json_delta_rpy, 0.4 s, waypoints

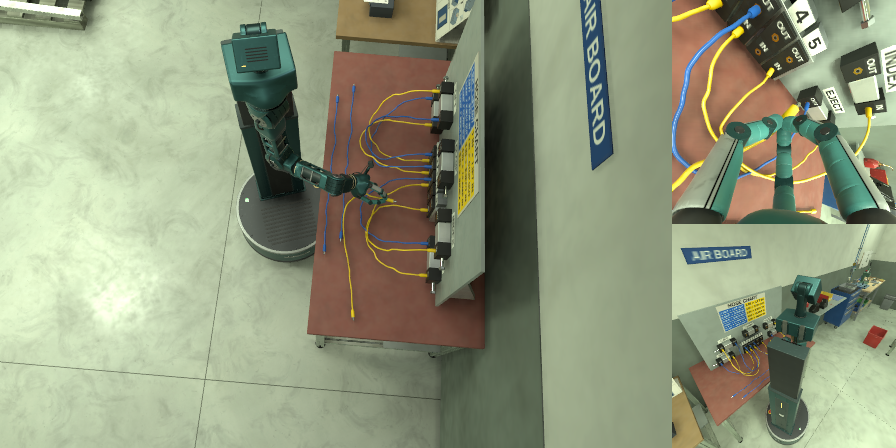R 324 364 165, 45 74 -50, 87 -23 43, 0, tips 0 -10 154, 5 3 152, -8 5 154. Base. Camera 973 -48 2122, -29 10 -95, 25 97 3

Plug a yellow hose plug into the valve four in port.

{"arm": {"position": {"x": 0.0, "y": 0.0, "z": -10.0}, "thumb": {"thumb_x": 0.0, "thumb_y": 8.7, "thumb_z": -4.6}, "index": {"index_x": -6.4, "index_y": -3.9, "index_z": -3.5}, "middle": {"middle_x": 11.3, "middle_y": -6.4, "middle_z": -6.1}}}
